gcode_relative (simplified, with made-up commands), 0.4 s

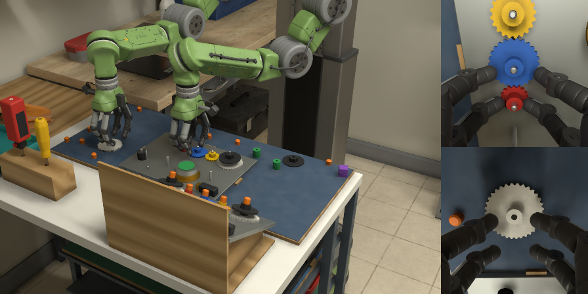R 612 -193 48, 1 1 -100, -99 -12 -1, 30, tips 18 -23 146, 18 23 147, -18 23 146, -18 -23 147. L 508 -4 42, 0 0 -100, 100 8 0, 35, tips 18 26 146, 18 -25 146, -18 -18 148, -18 17 147. Base. Camera 1470 883 793, -67 -54 -50, -63 78 -1

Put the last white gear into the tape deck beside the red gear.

T1 G91 G1 X0.0 Y0.0 Z0.0 A0.0 B0.0 C0.0 S30.8
T2 G91 G1 X0.0 Y0.0 Z0.0 A0.0 B0.0 C0.0 S31.5
T2 M100 (thumb) 0.0 -1.8 0.0
T2 M100 (index) 0.0 1.9 0.0
T2 M100 (middle) 0.0 -4.6 -1.0
T2 M100 (ring) 0.0 5.0 -0.1
